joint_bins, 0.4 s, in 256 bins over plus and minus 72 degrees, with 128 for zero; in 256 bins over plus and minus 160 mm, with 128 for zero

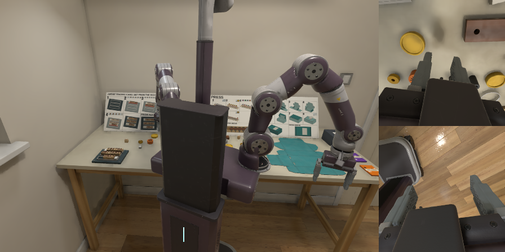R joints 74 2 31 114 0 34 -75, 141 -476 147, 0 0 -100, 0 -100 0, 94. L joints 42 44 6 96 -1 35 -31, 383 481 67, -1 1 -100, 17 -99 -1, 35. Torso joints 680. Base. Camera -684 -254 674, 82 40 -41, 44 -90 1

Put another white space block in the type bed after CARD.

128 128 128 128 128 128 128 255 110 146 121 101 129 144 178 95 128 128 128 128
